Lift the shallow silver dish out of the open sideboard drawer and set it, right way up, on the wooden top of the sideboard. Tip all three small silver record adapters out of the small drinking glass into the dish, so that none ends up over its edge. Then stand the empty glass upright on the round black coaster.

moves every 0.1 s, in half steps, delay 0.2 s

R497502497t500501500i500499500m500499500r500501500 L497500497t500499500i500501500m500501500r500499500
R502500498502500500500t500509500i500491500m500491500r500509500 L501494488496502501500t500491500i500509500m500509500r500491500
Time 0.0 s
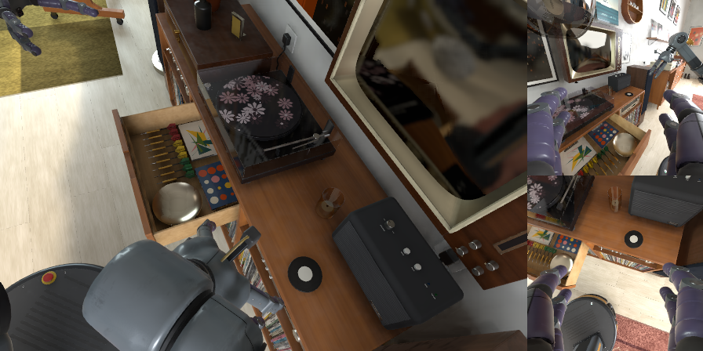C557 R503633281529590531569503428151t522413676i522587676m478587676r478413676e448639183 L400611410591513460460501408151t522588676i522412676m478412676r478588676e297658353

R513500499503498503500t500512500i500488500m500488500r500512500 L506484471490504506500t500488500i500512500m500512500r500488500
R525500499505496505500t500511500i500489500m500489500r500511500 L515472450483506513500t500489500i500511500m500511500r500489500
R535502499509496506500t500507499i500490499m500490499r500510499 L522462435478510516500t500492500i500511500m500511500r500489500
R543506501511496506500t500505500i500489500m500489500r500511500 L528460428476512517500t500495500i500511500m500511500r500489500
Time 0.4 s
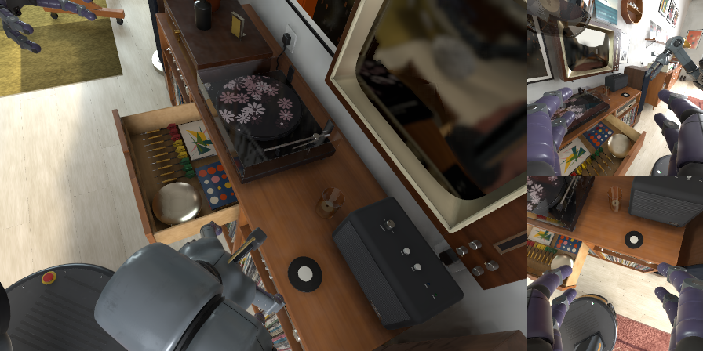C557 R505633281527590533570505428134t522423676i522577676m478577676r478423676e448639183 L402608405590514458458494409135t522577676i522423676m478423676r478577676e298658353

R549506502512494509500t500505500i500489500m500489500r500511500 L532464429475512521500t500495500i500511500m500511500r500489500
R552508505512494509500t500507500i500488500m500488500r500512500 L535468432476512524500t500494500i500511500m500511500r500489500
R554510508513496505500t500508500i500489500m500489500r500511500 L539472433477512522500t500493500i500511500m500511500r500489500
R553514512516498503500t500508500i500496500m500496500r500504500 L543478436479512522500t500492500i500511500m500511500r500489500
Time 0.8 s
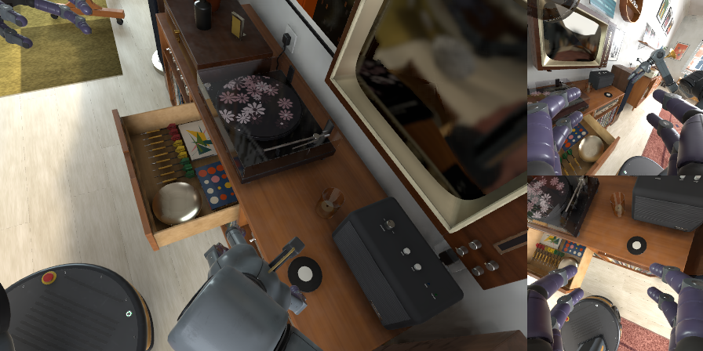C557 R517634283518589542572517433110t522432676i522562676m478562676r478438676e452640185 L410599388582520446454468418111t522568676i522437676m478437676r478563676e301654358

R550514513516500503500t500508500i500497500m500497500r500504500 L544482440480510524500t500492500i500512500m500512500r500488500
R548518517514502503500t500502500i500499500m500499500r500501500 L546488447480510526500t500491500i500512500m500512500r500488500e567468531
R542520522515504499500t500506500i500484499m500484499r500516499 L550494449480510526500t500491500i500512500m500512500r500488500e576468529
R539522527515506497500t500502500i500499500m500499500r500501500 L553500452482510527500t500491500i500512500m500512500r500488500
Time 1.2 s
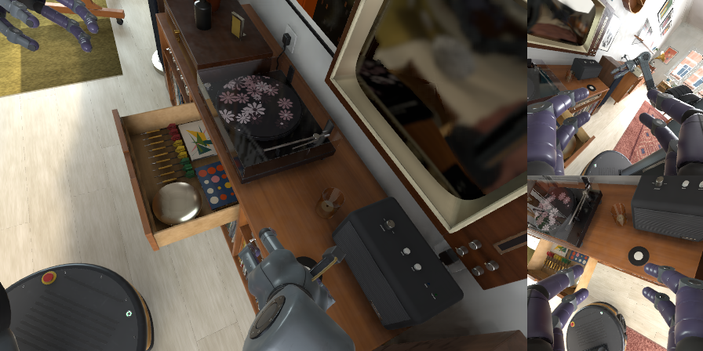C557 R529638286515584552572527436096t522441676i522556676m478556676r478444676e455642188 L421595374572525436456446429087t522558676i522452676m478452676r478548676e309649363

R534524532513508495500t500509500i500491500m500491500r500509500 L555506455484510527500t500491500i500512500m500512500r500488500
R527524537512512490500t500502500i500507500m500507500r500493500 L558512459487510530500t500489500i500512500m500512500r500488500
R520524539513514488500i500505500m500505500 L559520466487510530500t500488500i500513500m500513500r500487500
R516522540511514488500 L560528470489508530500t500488500i500506500m500506500r500494500
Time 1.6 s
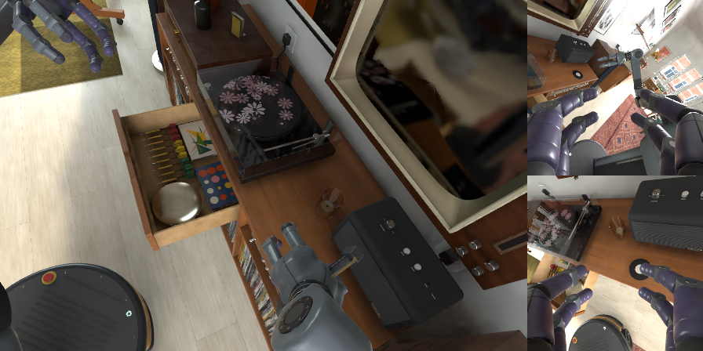C557 R537642293519579558569531435082t522447676i522548676m478548676r478452676e456644190 L432595365562531428463430439064t522547676i522464676m478464676r478536676e317645367

R509522541507516487500 L563536475491508531500t500487500i500506500m500506500r500494500
R505518542505518487500 L563544481493508531500t500487500
R503516542505516487500 L563554485497506534500t500496499i500509498m500509498r500491498
R499512541505516487500 L559562490501504533500t500487495i500522492m500522492r500478492
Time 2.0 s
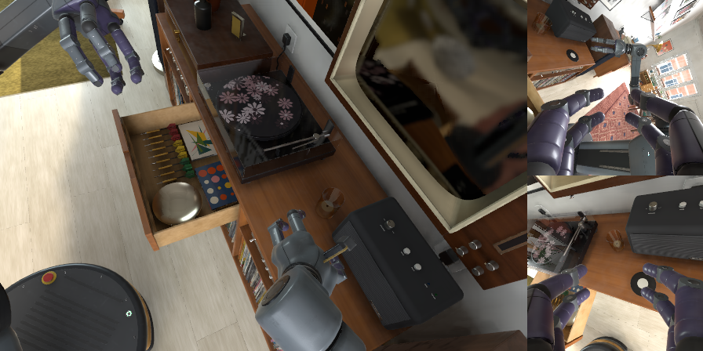C557 R542647302532573560564530429089t522446676i522554676m478554676r478446676e454648192 L446602359547538421478418448038t522531676i522474676m478474676r478526676e330638370

R499510541503518488500 L556572498503504533500t500497500i500499500m500499500r500501500
R499506541501518488500 L550580505505504532500i500493502m500493502r500507502
R499506541501516488500 L543586511510502529500
R499504541501516488500 L532590515512500527500
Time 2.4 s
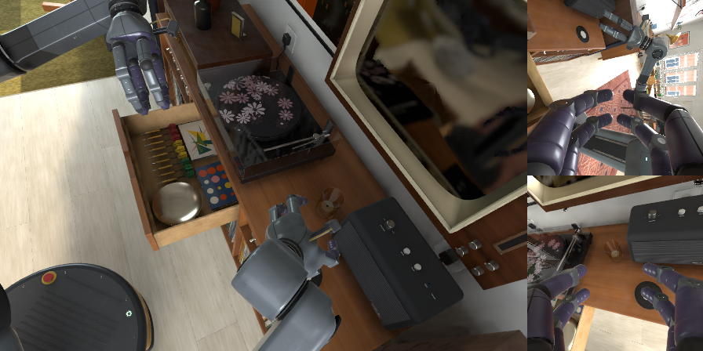C557 R544650312546569556556526422089t522446676i522554676m478554676r478445676e455649194 L460617358532548418498414449018t522522675i522484673m478484673r478516673e344629370

R499502543499516487500 L522592519515498524500
R501498543496516489500 L511594523518498522500
R503496544496518491500 L500594527520496519500
R507492544496518491500 L490592527523496515500
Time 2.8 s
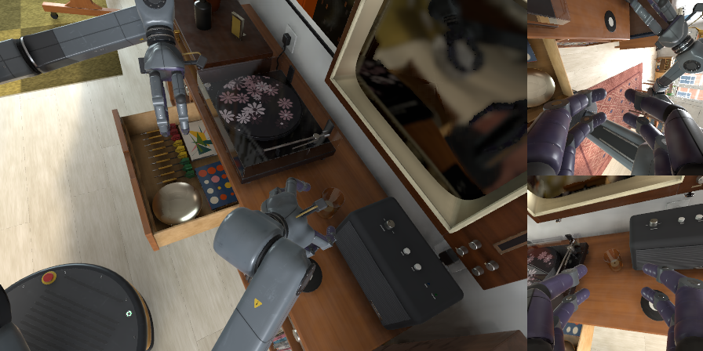C557 R545651321559564549548520415089t522446676i522554676m478554676r478445676e461649197 L467638362520561423515420441028t522524676i522476676m478477676r478524676e355621368

R507490544494516490500 L481590531526494514500
R509488543492516492500 L475588531526492512500
R513484544491516494500 L469588530527492510500
R516480547491516494500 L462586533527492508500e497512495
